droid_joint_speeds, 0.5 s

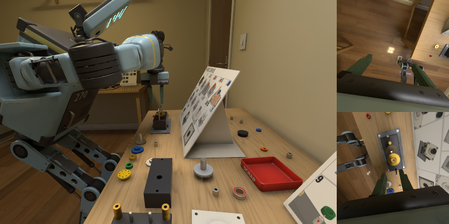R joints 126 29 -81 106 -85 99 -12, 477 -97 137, 0 0 -100, 100 0 0, 34. L joints 136 66 -74 109 105 -114 47, 448 363 248, 0 0 -100, 0 -100 0, 110. Torso joints 307. Base. Camera 570 -757 297, -6 95 -30, 100 5 -5

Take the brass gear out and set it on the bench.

[-0.11, -0.12, -0.08, -0.09, -0.14, -0.09, 0.01, 0.69, 0.00, 0.00, 0.00, 0.00, 0.00, 0.00, 0.00, 0.00, -0.001, 0.000, 0.000, 0.000]
